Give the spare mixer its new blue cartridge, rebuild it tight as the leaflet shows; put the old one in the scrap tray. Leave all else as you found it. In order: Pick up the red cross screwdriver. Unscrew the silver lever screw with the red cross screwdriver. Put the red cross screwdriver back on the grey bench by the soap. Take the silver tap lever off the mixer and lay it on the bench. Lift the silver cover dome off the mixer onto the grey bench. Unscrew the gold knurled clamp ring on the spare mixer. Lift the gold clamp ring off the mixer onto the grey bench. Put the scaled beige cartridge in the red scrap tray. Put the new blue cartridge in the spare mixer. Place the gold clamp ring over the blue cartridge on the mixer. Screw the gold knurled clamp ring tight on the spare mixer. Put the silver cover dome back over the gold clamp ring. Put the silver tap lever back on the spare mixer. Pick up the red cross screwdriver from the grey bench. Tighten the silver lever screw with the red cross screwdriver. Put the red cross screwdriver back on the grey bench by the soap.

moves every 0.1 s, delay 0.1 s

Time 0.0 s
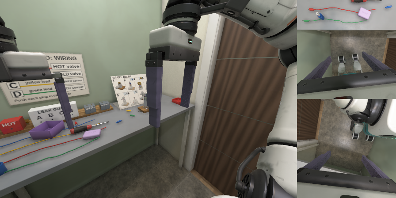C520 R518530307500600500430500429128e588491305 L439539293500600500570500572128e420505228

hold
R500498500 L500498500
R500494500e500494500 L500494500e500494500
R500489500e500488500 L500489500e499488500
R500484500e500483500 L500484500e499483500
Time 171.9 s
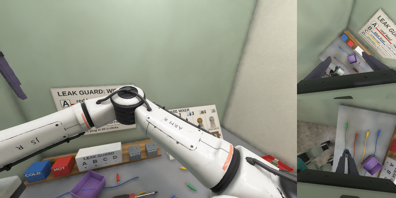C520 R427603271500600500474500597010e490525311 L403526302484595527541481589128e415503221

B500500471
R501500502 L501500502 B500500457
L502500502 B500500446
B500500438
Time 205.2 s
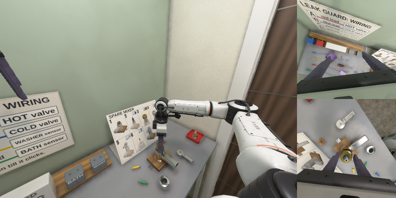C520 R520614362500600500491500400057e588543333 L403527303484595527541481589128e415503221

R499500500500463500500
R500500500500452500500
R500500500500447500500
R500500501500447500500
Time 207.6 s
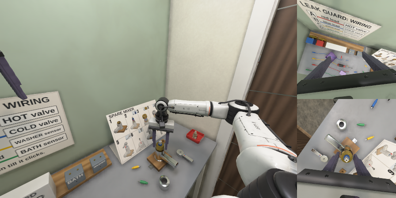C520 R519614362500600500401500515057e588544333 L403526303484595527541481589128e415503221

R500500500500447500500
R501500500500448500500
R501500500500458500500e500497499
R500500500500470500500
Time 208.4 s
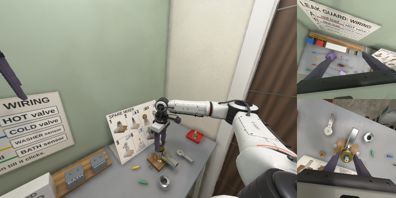C520 R520614362500600499442500419057e588544333 L403527303484595527541481589128e415503221

hold
hold
hold
hold
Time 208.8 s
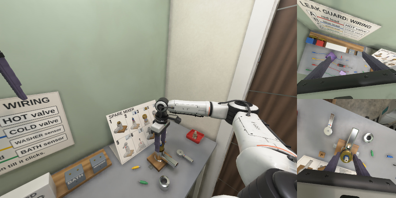C520 R520614362500600500442500419045e588544333 L403527303484595527541481589128e415503221

R500500500
R500500500500502500500
R500500500500512500500
R500500500500524500500
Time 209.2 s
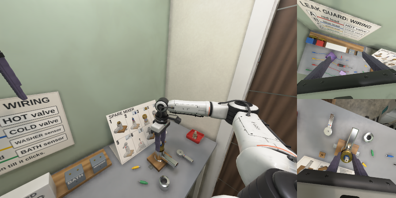C520 R520614362500600500439500421044e588544333 L403527303484595527541481589128e415503221

R500500500500537500500
R500500500500548500500
R500500500500552500500
R501500501500553500500
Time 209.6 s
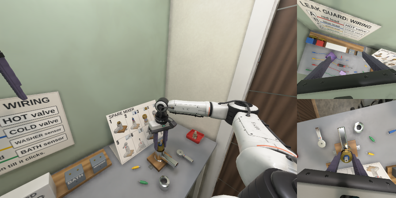C520 R519614362500600500404500471044e588544333 L403527303484595527541481589128e415503221

R501500501500554500500
R501500501500554500500e500497500 Le501500500
R501500501500553500500
R501499501500553500500
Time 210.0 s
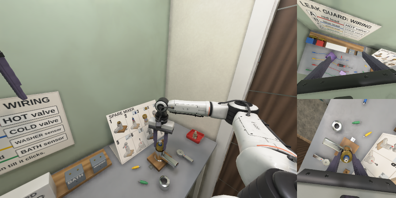C520 R519614362500600500414500550044e588543333 L403526303484595527541481589128e415503221

R501500501500554500500
R501500500500554500500
R501500500500553500500
R501500500500553500500
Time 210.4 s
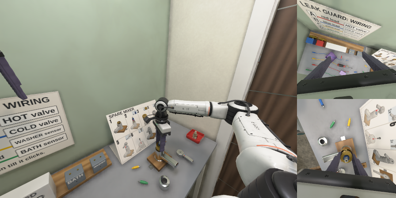C520 R519614362500600500478500598044e588544333 L403526303484595527541481589128e415503221

R501500500500554500500e500497499
R501500500500554500500
R501500500500553500500
R501500500500553500500
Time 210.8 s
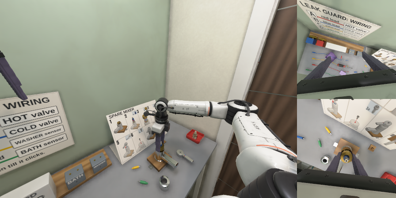C520 R519614363500600500565500576044e588544333 L403527303484595527541481589128e415503221

R501500500500554500500
R501500499500554500500
R501500499500553500500
R500500499500553500500
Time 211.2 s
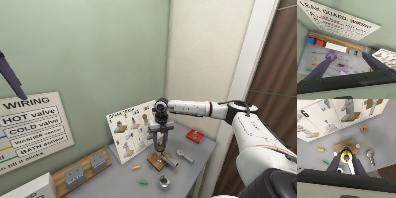C520 R519614363500600500600500504044e588544333 L403527303484595527541481589128e415503220

R500500499500553500500e499497499
R500500499500553500500e500496500
R500500499500553500500
R500500499500553500500
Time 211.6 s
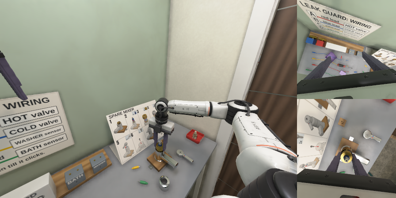C520 R520615363500600500571500430044e588544333 L403527303484595527541481589128e415503220

R500500499500554500500
R500500499500552500500
R500499499500542500500
R500499499500530500500
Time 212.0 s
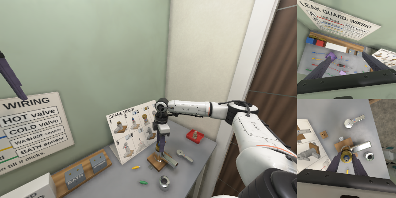C520 R520615362500600500511500401044e588544333 L403527303484595527541481589128e415503220

R500499499500516500500
hold
hold
R500499499500500500515
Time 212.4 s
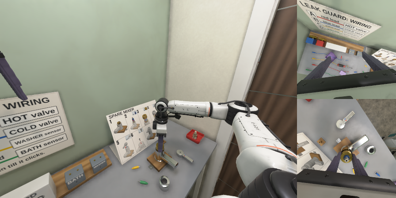C520 R520615362500600500490500401044e588544332 L403527303484595527541481589128e415503220

R500499499500500500513
hold
R500499500
R500500501500498500500
R500500501500488500500
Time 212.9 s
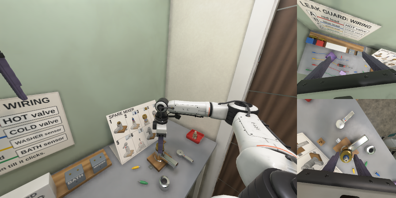C520 R520615362500600500490500400057e588544333 L403527303484595527541481589128e415503221

R500500500500476500500
R500500500500463500500
R500500500500452500500e499497499
R500500500500447500500e500496499
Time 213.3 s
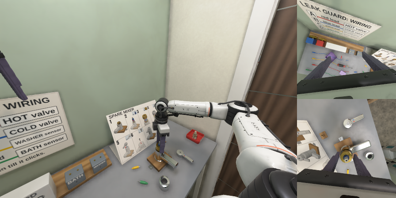C520 R520615362501600500534500406057e588544333 L403527303484595527541481589128e415503221

R499500500500447500500
R499500500500447500500
R500500500500447500500
R500500500500447500500
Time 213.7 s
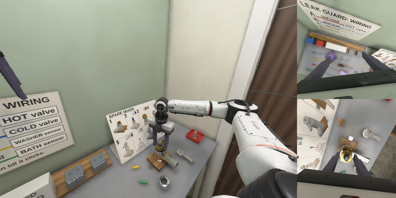C520 R519614363501600500588500452057e588543333 L403526303484595527541481589128e415503221

R500500500500446500500
R500500500500446500500
R500500500500447500500
R500500500500447500500e501497498
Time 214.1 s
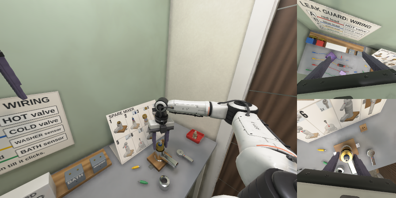C520 R519614363500600500591499541057e588544333 L403526303484595527541481589128e415503221

R500500500500447500500
R499499500500447501500
R500500500500447500500
R501501500500447500500
